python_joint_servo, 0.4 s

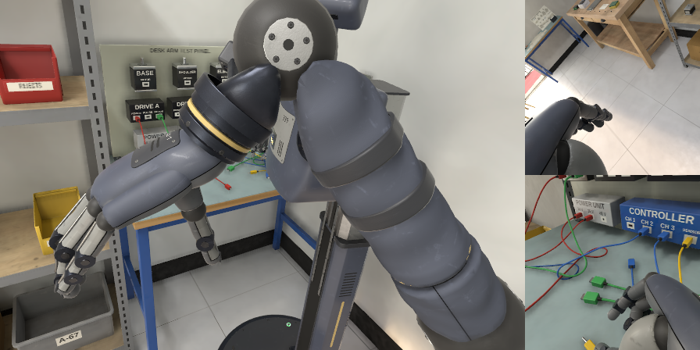R joints -55 6 79 90 110 -74 -29, 26 -557 69, 50 48 -72, 69 -72 1, 16, tips 15 25 124, 15 70 125, 6 43 74, -10 40 66, -21 39 60. L joints 4 83 44 112 88 -102 17, 389 470 441, 0 0 -100, -100 0 0, 96, tips 15 12 123, 21 -106 124, 4 -106 125, -13 -107 122, -28 -104 102. Torso joints 754. Base. Camera 360 731 666, -24 -86 -46, -97 22 9
right.servo_j([-0.958, 0.101, 1.371, 1.565, 1.927, -1.297, -0.509])
right.gripper.move(0.016)
right.move_thumb(0.015, 0.025, 0.124)
right.move_index(0.015, 0.070, 0.125)
right.move_middle(0.006, 0.043, 0.074)
right.move_ring(-0.010, 0.040, 0.066)
right.move_little(-0.021, 0.039, 0.060)
left.servo_j([0.063, 1.444, 0.769, 1.948, 1.539, -1.779, 0.294])
left.gripper.move(0.096)
left.move_thumb(0.015, 0.012, 0.123)
left.move_index(0.021, -0.106, 0.124)
left.move_middle(0.004, -0.106, 0.125)
left.move_ring(-0.013, -0.107, 0.122)
left.move_little(-0.028, -0.104, 0.102)
torso.move(0.754)
base.move(0.000, 0.000, 0.000)

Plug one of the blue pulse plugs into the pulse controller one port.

right.servo_j([-0.989, 0.204, 1.337, 1.426, 1.963, -1.534, -0.752])
right.move_index(0.015, 0.069, 0.125)
right.move_middle(0.006, 0.043, 0.073)
right.move_ring(-0.010, 0.040, 0.065)
left.servo_j([0.063, 1.446, 0.768, 1.947, 1.540, -1.778, 0.294])
